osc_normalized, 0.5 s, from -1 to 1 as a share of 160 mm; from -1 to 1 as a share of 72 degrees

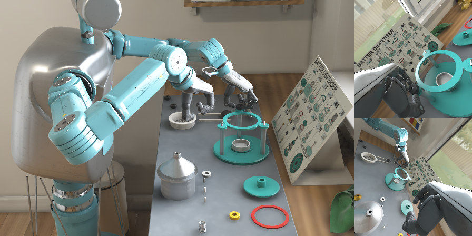R 450 -291 273, 0 0 -100, 77 64 0, 13, tips 17 27 106, 17 67 108, 6 43 74. L 596 64 127, 0 0 -100, -98 21 0, 18, tips 17 -24 106, 17 -70 107, 6 -43 74. Base. Camera 437 -1473 865, -3 89 -45, 100 2 -3

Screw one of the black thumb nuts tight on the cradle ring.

[0.000, 0.000, 0.000, 0.000, 0.000, 0.000, 0.72, 0.000, 0.000, 0.000, 0.000, 0.000, 0.000, 0.000, 0.000, 0.000, -0.002, -0.001, 0.004, 0.003, -0.002, 0.221, 0.73, -0.001, -0.004, 0.002, 0.003, 0.022, 0.001, 0.000, 0.000, 0.000, 0.000, 0.000, 0.000]
